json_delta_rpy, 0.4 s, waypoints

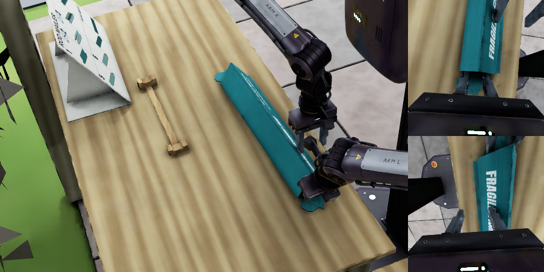R 260 -15 49, 2 0 -100, 100 -1 2, 53. L 319 107 18, 1 -45 -89, -100 -2 0, 28. Base. Camera 827 998 1246, -19 -69 -70, -92 37 -11

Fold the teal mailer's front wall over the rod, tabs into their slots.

{"right": {"position": {"x": 11.5, "y": 1.8, "z": -6.0}, "rotation": {"roll": 0.2, "pitch": 1.1, "yaw": 0.1}, "grip": 0.50}, "left": {"position": {"x": 0.0, "y": 0.0, "z": -14.0}, "rotation": {"roll": 0.5, "pitch": 0.1, "yaw": 0.1}}, "base": {"forward": 0.1, "left": 0.1, "turn_left": 0.0}}
